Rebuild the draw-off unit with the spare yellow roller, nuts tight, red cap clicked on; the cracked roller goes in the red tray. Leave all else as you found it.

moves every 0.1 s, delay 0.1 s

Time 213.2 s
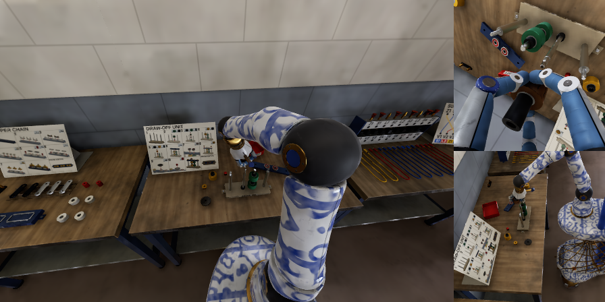C543 R519627376535591521407531522031t500492645i507504645m452527647e530538295

R487509551499525504500
R487518552499527503500
R489529545500528502500
R490538538500527501500
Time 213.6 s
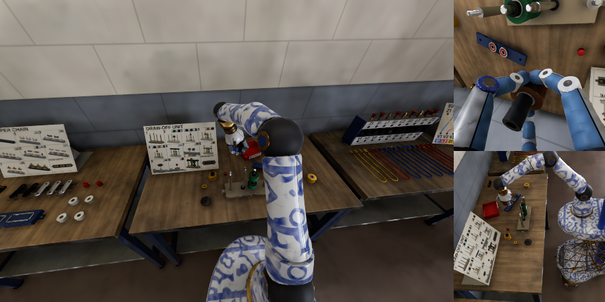C543 R514634396536593504421528555031t500492645i507504645m452527647e525556321

R492543530500524499500t499505497i488499494m516492498
R494544524501520499500
R497540515501513499500
R499536508501507499500
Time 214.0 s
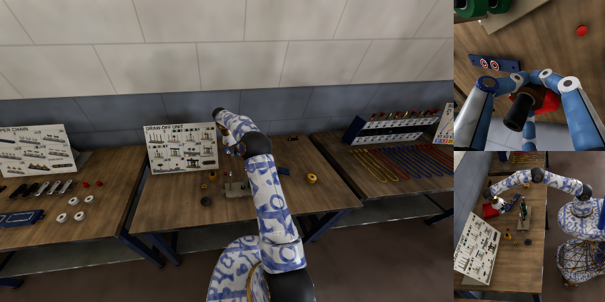C543 R512652406536593492441529575031t500492645i507504645m452527646e518578336

R499535504t499504498m517491498
R499534501
R500534500501500500500
R501534500e503514506
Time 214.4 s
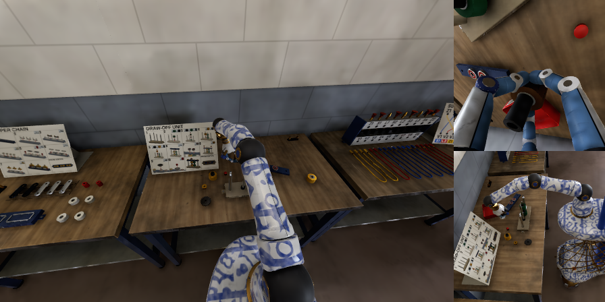C543 R511667407537593492443529577031t500492645i507504645m453527646e517585339

R501534500
R500532500t499504498i488500494m516491498
R499524500
R500517500
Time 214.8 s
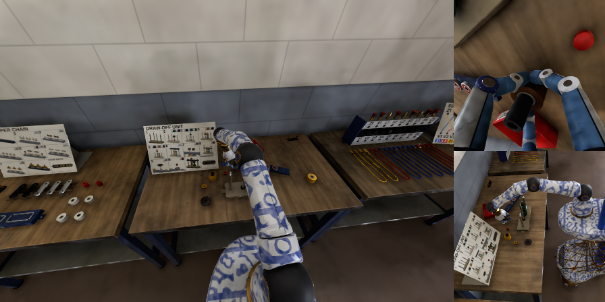C543 R511680407537593492443529577031t500492645i507504645m453527646e517592342

R500511500
R500508500t499503499i489500495
R500504500
hold
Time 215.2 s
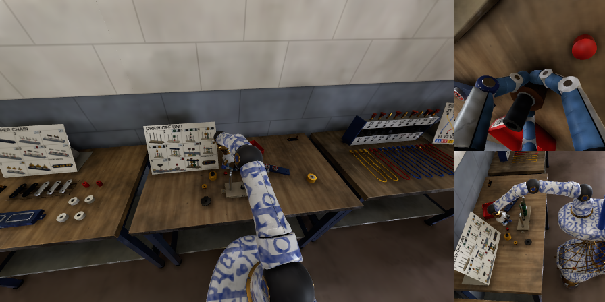C543 R511684407537593492443529577031t500492645i507504645m453527646e517594342

hold
Rt499504498m517491498
Rt500496499i503502500m494504500
Rm493504499
Rm493504499
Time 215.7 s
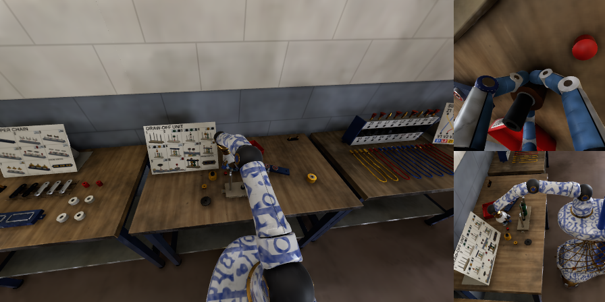C543 R511684407537593493443529577036t500490644i508505645m450529646e517594342

Rt500496499i503502500m493504499
Rt500493501i503502499m497502500
Rt500493502i504502501
Ri504502501m499500501
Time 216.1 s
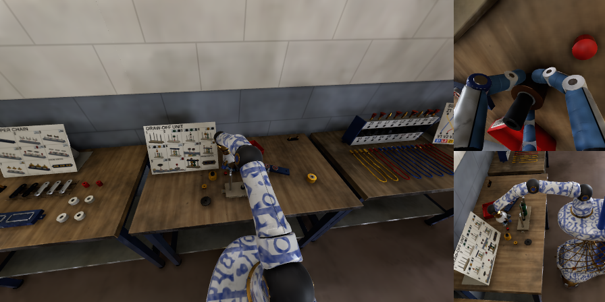C543 R511684407537593493443529577048t500483645i512507645m444533646e517593342

Ri503502502
Ri502501501m499500501
Rt500500501m498501501
hold
Rm498502500
Rm497502500
Rm495503500
R499499499
R498498498m496502500
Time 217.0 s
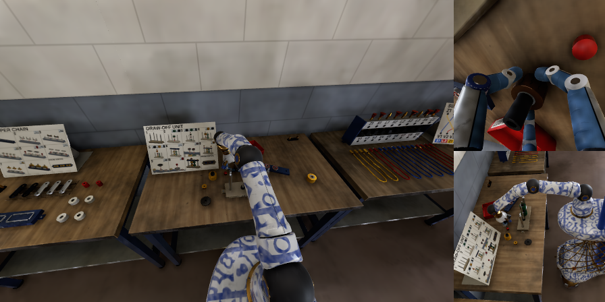C543 R511684407537593493443529577056t500481647i515509646m438536647e517593342

R498495498
R499492498
R499487499
R500481500
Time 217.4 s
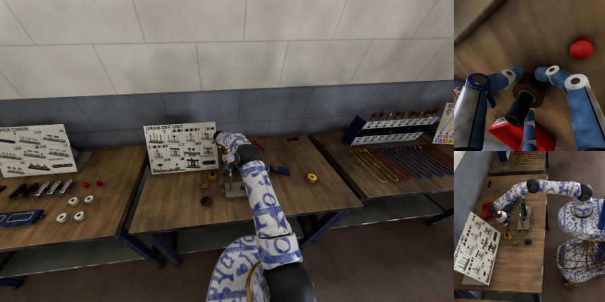C543 R511681406537593493443529577058t500481647i515509646m435538647e517591341

R500470500
R500461499
R500456499
R501456500
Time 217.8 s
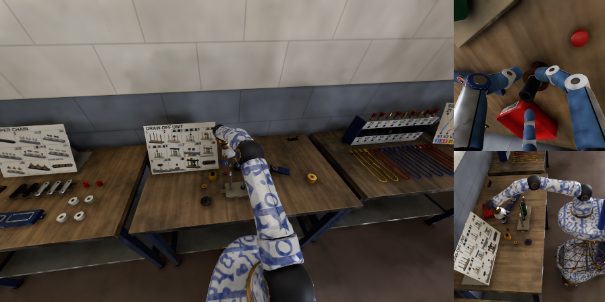C543 R511668406537593493443528577058t500481647i515509646m435538647e517583339

R506459499500499500500
R513464498499498501500
R526477495499495501500
R539490493499492502500
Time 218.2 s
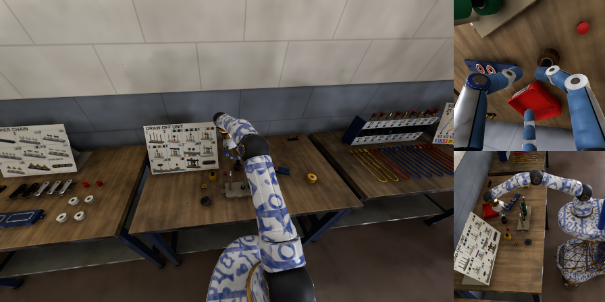C543 R514652406536593494441528576058t500481647i515509646m435538647e522574335

R548497491499490502500
R551499490499489502500
R552500490499489503500e535479485
R552501490499489503500e535483485
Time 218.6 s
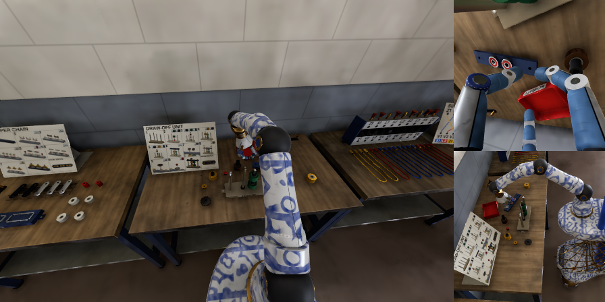C543 R534651402534594498429527565058t500481647i515509646m435538647e535563328

R553503490499488502500
R552506490500488502500
R552507491500489502500
R552508491500489501500
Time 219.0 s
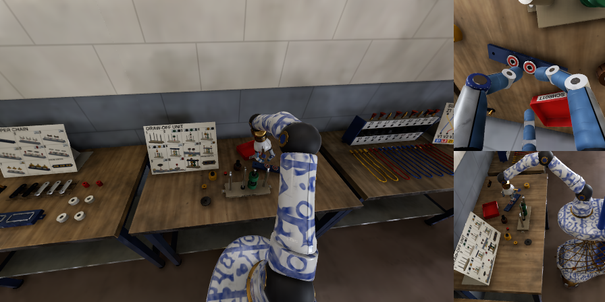C543 R557653398530595503418524552058t500481647i515509646m435538647e548558322

R551509491500489501500
R550509490500489501500
R552510490500488501500
R552510490500488501500
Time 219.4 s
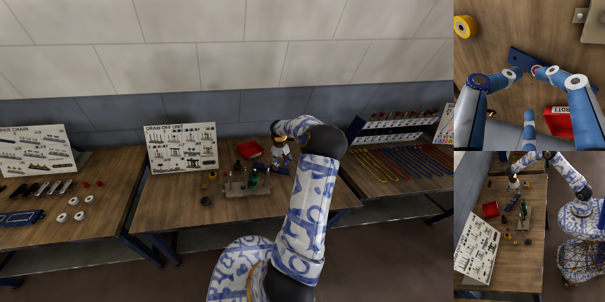C543 R578657395528596507410523538058t500481647i515509646m435537647e559558318

R552510490500488501500
R551509490501489501500
R551509491501489501500
R550510491501489500500
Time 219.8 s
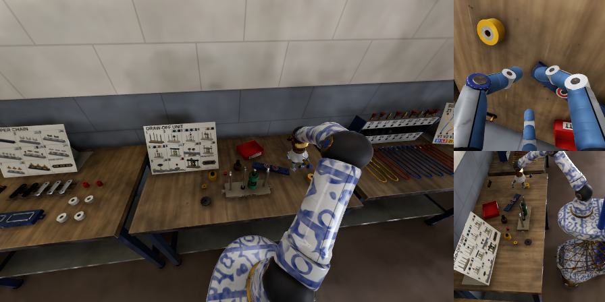C543 R600661391524596512405521522058t500481647i515509646m435537647e571561313

R548510491501489500500e531513488
R540507492501491500500e528513488
R530505494501493500500e519510491
R518504496501496500500e511506495
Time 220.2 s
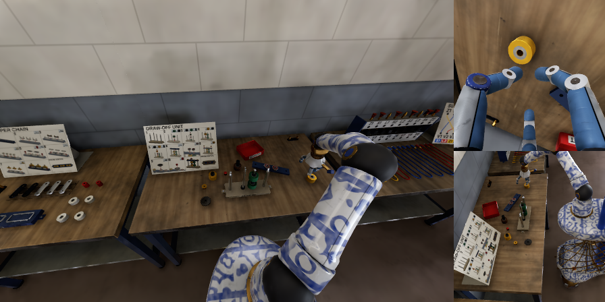C543 R619665387522596516402521508058t500481647i515509646m435537647e582566309

R509502499
hold
R500499500
hold
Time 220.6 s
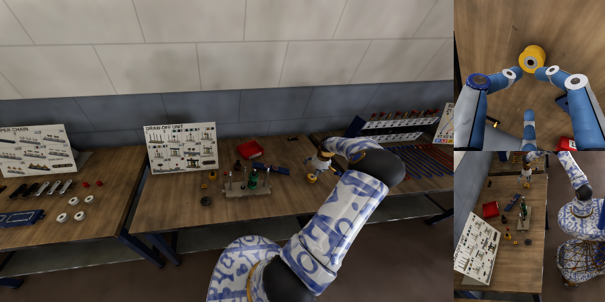C543 R622665387521596517402520505058t500481647i515509646m435537647e584567308

hold
hold
R504505497502499496500
R509511493505499493500
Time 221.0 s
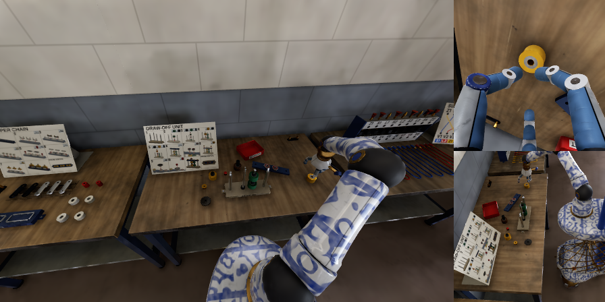C543 R623666386523596518403523505058t500481647i515509646m435537647e584566308

R512517490507500491500
R513523489508500490500
R508526492506500493500
R503526496
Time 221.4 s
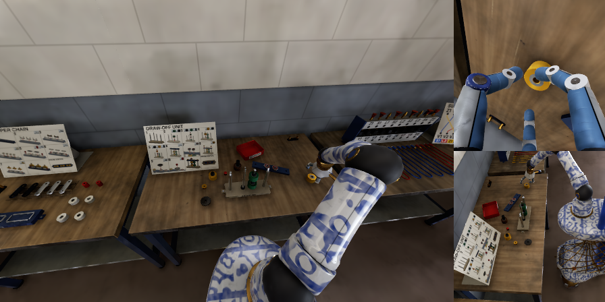C543 R628675383534590528406533507058t500481647i515509646m435537647e581565310

R501524500
R500520502500500499500
R498513504
R497506505
